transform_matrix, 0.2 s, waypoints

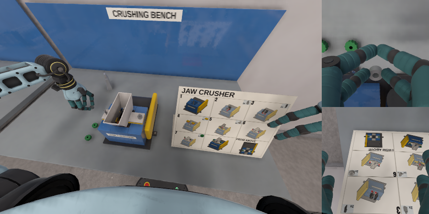R 284 -368 271, 0 0 -100, 0 100 0, 112, tips 19 -66 131, 19 66 131, -19 66 131, -19 -66 131. L 429 413 114, -1 0 -100, 100 -4 -1, 0, tips 19 8 129, 19 -5 128, -19 -14 130, -19 16 130. Camera 126 7 546, 60 5 -79, 9 -100 0
right matrix: -1.000 -0.001 -0.002 0.284 -0.001 1.000 -0.001 -0.368 0.002 -0.001 -1.000 0.271; gripper: 0.112; thumb: 0.019 -0.066 0.131; index: 0.019 0.066 0.131; middle: -0.019 0.066 0.131; ring: -0.019 -0.066 0.131
left matrix: 0.045 0.999 -0.013 0.429 0.999 -0.045 -0.001 0.413 -0.001 -0.013 -1.000 0.114; gripper: 0.000; thumb: 0.019 0.008 0.129; index: 0.019 -0.005 0.128; middle: -0.019 -0.014 0.130; ring: -0.019 0.016 0.130

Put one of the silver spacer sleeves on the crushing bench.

right matrix: -1.000 0.000 -0.002 0.284 0.000 1.000 0.000 -0.368 0.002 0.000 -1.000 0.271
left matrix: 0.044 0.999 0.003 0.437 0.999 -0.044 -0.001 0.416 -0.001 0.003 -1.000 0.065; thumb: 0.019 0.006 0.128; index: 0.019 -0.001 0.126; middle: -0.019 -0.004 0.126; ring: -0.019 0.005 0.126
